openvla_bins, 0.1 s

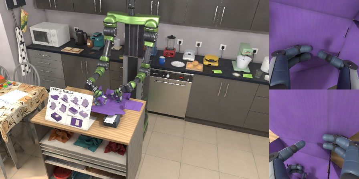R -313 149 2027, 28 95 17, -93 21 31, 42, tips 0 -30 130, 12 29 131, -12 29 131. L -202 116 2177, -36 75 56, -89 -45 2, 15, tips 0 17 130, 12 -15 131, -12 -15 131. Base. Camera 1249, 4 -85 -52

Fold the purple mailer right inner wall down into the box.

131 119 131 123 127 130 86 128 128 128 128 128 128 128 128 128 128 128 128 128 128 128 42 128 128 128 128 128 128 128 128 128 128 128 128
